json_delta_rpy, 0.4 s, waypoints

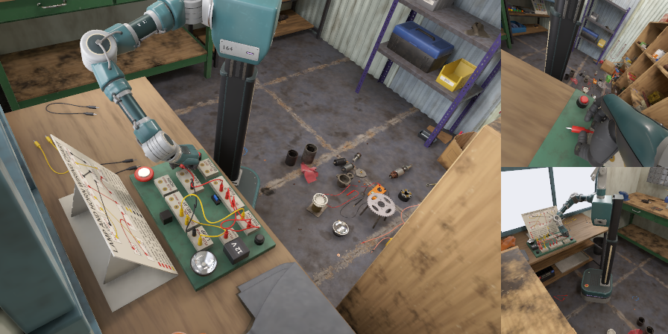R 394 -84 822, -14 -14 -98, -72 69 1, 9, tips 17 30 106, 18 64 107, 6 44 74, -10 40 66, -21 39 59. Base. Camera 1211 182 1791, -67 -3 -74, -19 97 14

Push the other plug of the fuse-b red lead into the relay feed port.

{"arm": {"position": {"x": 1.3, "y": -0.3, "z": -11.6}, "rotation": {"roll": 0.2, "pitch": -0.6, "yaw": 0.8}, "grip": 0.10, "thumb": {"thumb_x": 0.8, "thumb_y": 0.2, "thumb_z": 0.1}, "index": {"index_x": 0.0, "index_y": -0.1, "index_z": -0.1}, "middle": {"middle_x": 0.0, "middle_y": 0.1, "middle_z": 0.2}, "ring": {"ring_x": 0.0, "ring_y": 0.0, "ring_z": 0.1}, "little": {"little_x": 0.1, "little_y": 0.0, "little_z": 0.1}}, "base": {"forward": 0.1, "left": 0.0, "turn_left": 0.0}}
